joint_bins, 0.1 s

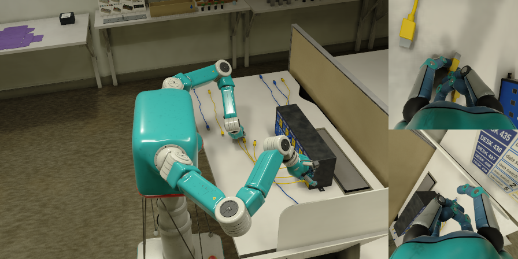R joints 64 78 -38 118 -112 82 53, 531 -336 1024, 64 0 -77, -77 0 -64, 0, tips 0 17 97, 19 0 123, 0 -16 71, -18 0 123. L joints 79 56 -111 122 49 -92 -18, 382 366 725, 24 60 -76, 29 71 64, 0, tips 0 -18 96, 13 0 121, 0 16 68, -12 0 121. Torso joints 359. Base. Camera 94 -1360 2014, 2 82 -58, 99 -8 -7

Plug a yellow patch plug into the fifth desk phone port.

128 128 128 128 128 128 128 0 128 128 128 128 128 128 128 128 128 128 128 128 134 127 131 132 133 124 124 0 128 128 128 128 128 128 128 128 128 128 128 128 128 128 128 128
